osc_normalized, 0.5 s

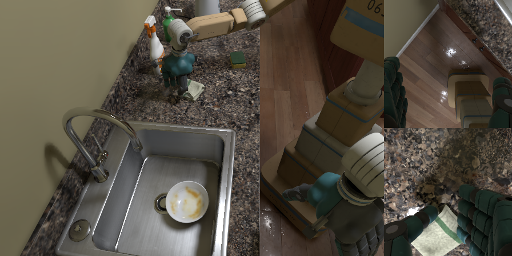R 572 -516 911, 8 -14 -99, -26 -96 11, 35, tips 0 -32 181, 43 29 183, 14 29 183, -14 29 183, -43 29 183. L 651 242 1036, 0 0 -100, 0 -100 0, 156, tips 0 97 180, 43 -93 183, 14 -93 183, -14 -93 183, -43 -93 183. Camera 974 258 1650, -32 -56 -77, -81 58 -8

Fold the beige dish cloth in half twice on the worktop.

[0.003, 0.001, -0.046, 0.000, 0.000, 0.000, 0.55, 0.000, 0.000, 0.000, 0.000, 0.000, 0.000, 0.000, 0.000, 0.000, 0.000, 0.000, 0.000, 0.000, 0.000, 0.000, 0.000, 0.000, 0.000, 0.000, 0.000, 0.000, -1.00, 0.000, 0.000, 0.000, 0.000, 0.000, 0.000, 0.000, 0.000, 0.000, 0.000, 0.000, 0.000, 0.000, 0.000, 0.000]
